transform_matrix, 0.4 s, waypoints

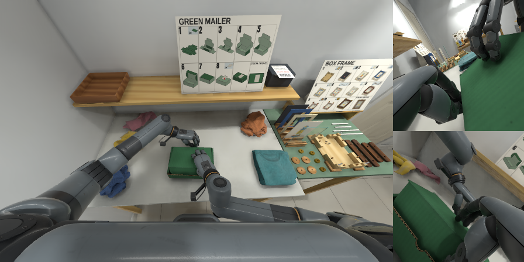R 377 -7 104, 33 11 -94, 89 31 35, 72, tips 17 2 124, 27 90 125, 6 91 125, -16 88 121. L 507 9 56, -18 -41 -89, -6 91 -41, 0, tips 15 -45 122, 24 -51 124, 6 -51 124, -13 -52 121. Base. Head 0 53. Camera 124 0 714, 60 0 -80, 0 -100 0
right matrix: -0.328 0.886 0.328 0.377 0.945 0.308 0.114 -0.007 0.000 0.347 -0.938 0.104; gripper: 0.072; thumb: 0.017 0.002 0.124; index: 0.027 0.090 0.125; middle: 0.006 0.091 0.125; ring: -0.016 0.088 0.121
left matrix: -0.982 -0.064 -0.179 0.507 0.016 0.910 -0.414 0.009 0.189 -0.409 -0.893 0.056; gripper: 0.000; thumb: 0.015 -0.045 0.122; index: 0.024 -0.051 0.124; middle: 0.006 -0.051 0.124; ring: -0.013 -0.052 0.121
base: 0.000 0.000 0.000
head: 0.000 0.926

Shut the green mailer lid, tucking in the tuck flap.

right matrix: -0.328 0.884 0.334 0.379 0.945 0.307 0.115 -0.007 -0.001 0.353 -0.935 0.104; gripper: 0.069; thumb: 0.016 0.004 0.124; middle: 0.006 0.090 0.125; ring: -0.016 0.090 0.121
left matrix: -0.982 -0.064 -0.179 0.507 0.016 0.910 -0.414 0.010 0.190 -0.409 -0.893 0.057; thumb: 0.021 -0.073 0.107; index: 0.022 -0.032 0.115; middle: 0.006 -0.041 0.119
